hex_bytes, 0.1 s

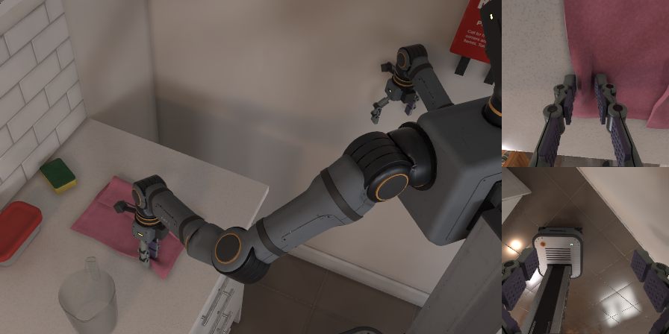R 501 1162 1222, 0 100 0, 93 0 37, 106. L -176 1243 759, -6 99 -13, 46 14 88, 24. Camera 2177, 5 76 65, 100 -7 0

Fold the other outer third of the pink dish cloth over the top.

8008008008008008000017FF8167EA8DB7FF807D35
